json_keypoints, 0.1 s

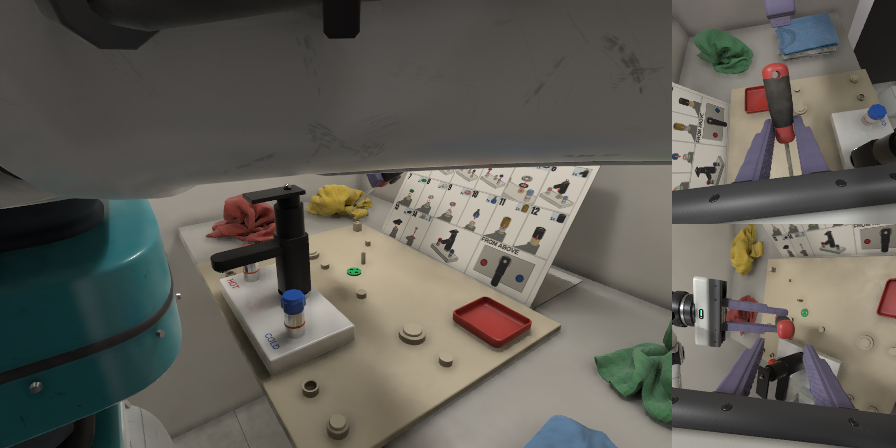R 479 -37 331, -1 67 -75, 0 -75 -67, 56. L 494 59 237, 1 -66 -75, -100 0 -1, 27. Base. Camera 117 -397 382, 49 79 -36, 85 -53 -2
{"right": {"points": [479.4, -116.7, 420.2, 478.6, -8.5, 355.9, 478.7, -65.0, 305.5]}, "left": {"points": [493.0, 138.4, 327.7, 470.5, 59.4, 237.1, 517.5, 59.6, 237.4]}, "base": [0.0, 0.0, 0.000]}

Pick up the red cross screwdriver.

{"right": {"points": [481.3, -117.5, 418.2, 481.1, -6.9, 358.2, 481.3, -61.3, 305.6]}, "left": {"points": [485.0, 137.4, 333.5, 474.7, 53.7, 247.5, 494.7, 53.7, 247.5]}, "base": [-0.2, 0.0, 0.000]}
